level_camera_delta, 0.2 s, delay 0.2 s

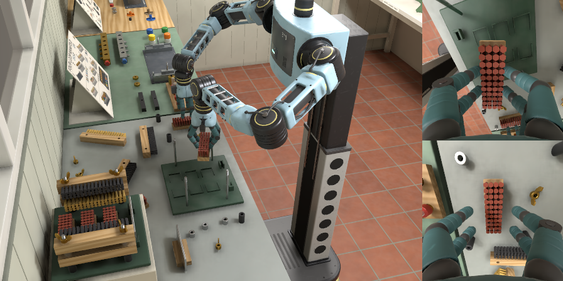R -119 1036 1635, 0 100 0, 24 0 -97, 58, tips 19 -37 131, 19 37 131, -19 36 131, -19 -37 131. L -34 944 1283, -1 100 1, -100 -1 5, 28, tips 19 22 130, 19 -23 130, -19 -23 130, -19 22 130. Base. Camera 1115, -1 59 81, 100 1 0

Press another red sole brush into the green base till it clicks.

R500500500500500500501t500499500i500500500m500500500r500500500 L518565477499467499485t500478492i500533484m500534484r500467484 B500500500
